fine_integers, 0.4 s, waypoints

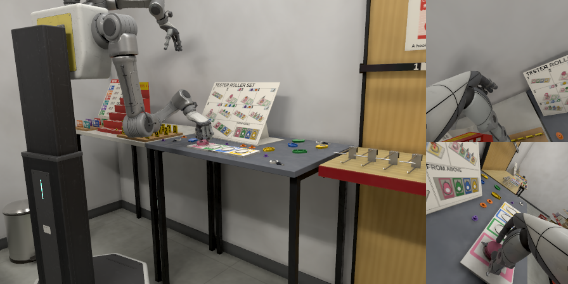R 451 -369 883, 8 -2 -100, -13 -99 1, 11, tips 17 32 122, 18 71 124, 7 47 80, -11 43 71. L 672 -40 1349, 0 0 -100, -100 0 0, 104, tips 9 10 133, 25 -112 135, 7 -113 135, -11 -113 131. Base. Camera -932 -1251 1196, 84 51 -19, 51 -86 -3
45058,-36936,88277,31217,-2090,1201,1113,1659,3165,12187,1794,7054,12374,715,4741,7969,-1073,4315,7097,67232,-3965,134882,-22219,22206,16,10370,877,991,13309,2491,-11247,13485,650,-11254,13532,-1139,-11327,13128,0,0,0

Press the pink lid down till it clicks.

45027,-36796,87543,31267,-2082,1054,360,1788,3721,12256,1820,6585,12382,714,4739,7916,-1078,4371,7052,67368,-4005,134813,-22220,22207,19,10370,877,991,13309,2491,-11247,13484,650,-11254,13532,-1139,-11327,13128,1,3,2
